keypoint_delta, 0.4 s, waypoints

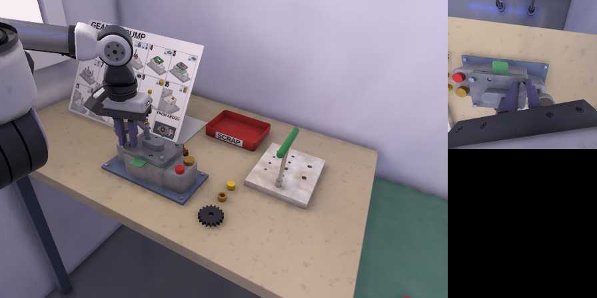R -197 417 597, 0 100 0, -99 0 15, 17. Base. Camera 517, 4 58 81, 100 -7 0

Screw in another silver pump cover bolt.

R499500500491501529509501469
